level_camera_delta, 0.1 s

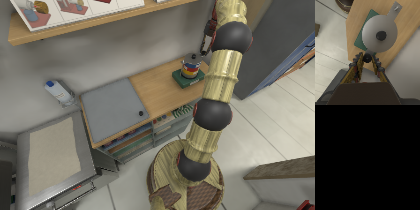R 325 548 781, -2 100 4, -87 -4 49, 28. Base. Camera 775, 0 85 53, 100 0 0

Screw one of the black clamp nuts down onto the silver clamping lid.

R500500499500525501472 B500500500
